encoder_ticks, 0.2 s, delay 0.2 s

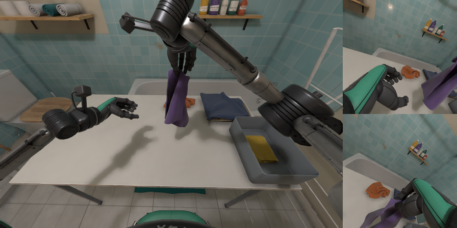R joints 80 16 -57 106 27 -115 70, 514 -21 389, 22 -5 -97, 94 -25 23, 0, tips 14 37 124, 21 50 125, 6 52 127, -13 47 121, -28 49 109. L joints -1 58 -6 134 45 -43 84, 456 147 249, 25 -79 -56, -95 -31 1, 47, tips 15 -16 125, 21 -78 125, 4 -78 125, -12 -78 122, -28 -80 109. Torso joints 314. Base. Head 0 41. Camera 109 0 573, 71 0 -70, 0 -100 0
2956,2228,1405,3249,2353,735,2841,0,14,37,124,21,50,125,6,52,127,-13,47,121,-28,49,109,2040,2712,1977,3577,2561,1562,3008,47,15,-16,125,21,-78,125,4,-78,125,-12,-78,122,-28,-80,109,314,0,0,2048,2047,2518

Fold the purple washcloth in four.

3119,2237,1238,3176,2514,733,3046,0,22,78,100,18,24,111,5,37,119,-13,47,121,-28,50,109,2034,2639,1965,3612,2424,1497,3097,47,15,-16,125,21,-78,126,4,-78,125,-13,-78,122,-28,-81,109,315,0,0,2048,2047,2518
